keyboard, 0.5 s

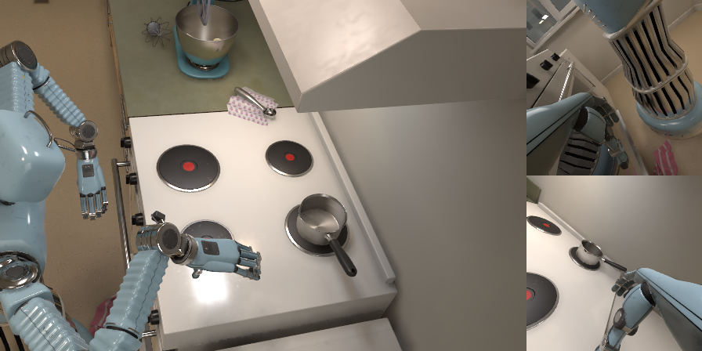R 89 1121 687, 0 100 0, 96 0 26, 108, tips 16 23 126, 25 155 127, 7 155 127, -11 156 122, -28 156 103. L -341 1478 1113, -6 98 20, -30 -21 93, 70, tips 16 -46 128, 25 -132 127, 7 -132 127, -11 -133 123, -28 -135 106. Camera 2183, 12 74 66, 99 -16 0

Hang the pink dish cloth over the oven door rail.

L> a47 r31 w5
